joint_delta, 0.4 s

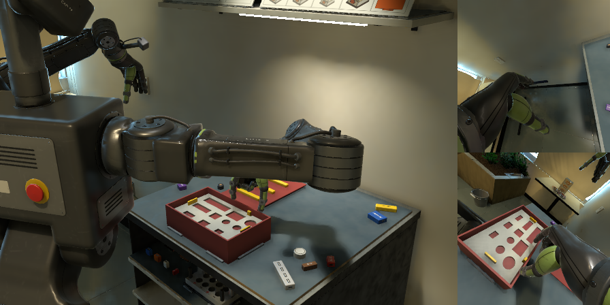R joints 92 89 -105 110 129 -63 -66, 336 -324 93, -11 13 -99, 27 96 10, 44, tips 18 6 126, 15 87 125, 6 43 75, -10 41 66, -21 39 60. L joints 94 26 -69 91 60 -94 58, 567 87 281, 0 0 -100, -100 0 0, 96, tips 15 12 123, 21 -106 124, 4 -106 125, -13 -107 122, -28 -104 102. Torso joints 381. Base. Camera -637 -564 640, 89 26 -38, 28 -96 -2

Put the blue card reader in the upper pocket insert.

R482518530335522478410498t497502498i500498500m500500499r500500500l500500500 L500501500500500501499500 B500500500
